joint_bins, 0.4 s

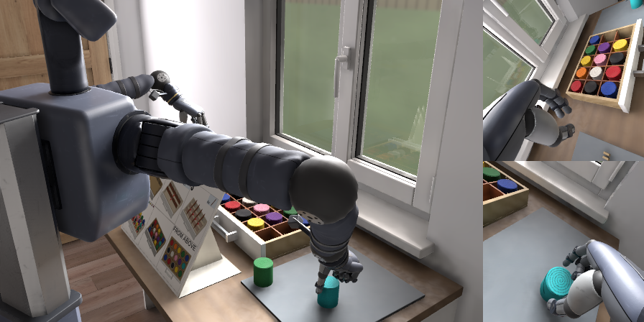R joints 65 104 -114 117 8 -13 98, 340 -460 71, 9 24 -97, 96 -28 1, 40, tips 15 9 124, 15 85 125, 6 44 74, -10 40 66, -21 39 59. L joints 77 35 -70 64 106 -67 -50, 654 158 243, 3 -9 -100, -31 95 -9, 16, tips 15 -31 125, 24 -62 125, 7 -63 125, -10 -40 66, -21 -39 60. Torso joints 718. Camera -529 -745 753, 79 48 -38, 51 -86 -2

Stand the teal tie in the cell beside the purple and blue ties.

128 128 128 128 128 128 128 88 128 132 128 128 123 128 128 128 128 128 128 128 128 128 128 128 128 128 128 128 128 128 42 128 128 128 128 128 128 128 128 128 128 128 128 128 128 128 128
